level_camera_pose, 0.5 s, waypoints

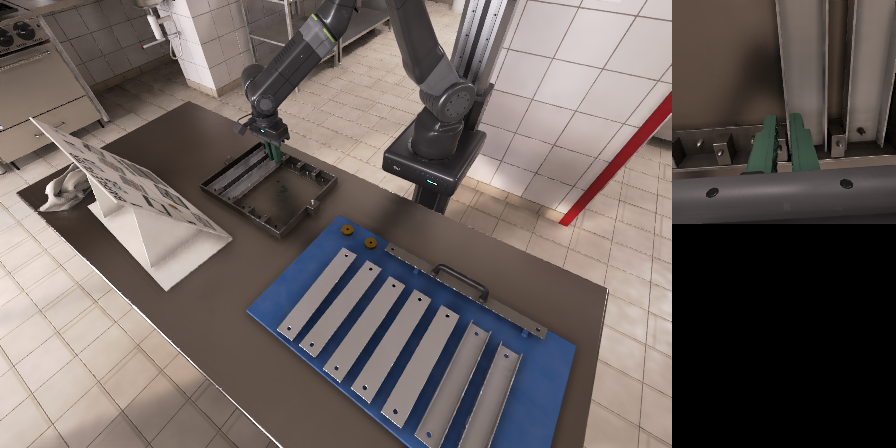R -199 582 737, 0 100 0, -82 0 58, 10. Base. Camera 1510, -2 78 63, 100 2 0
R450646434500600500418500558010 B500500500

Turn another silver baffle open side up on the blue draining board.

R464635412500600500418500558049
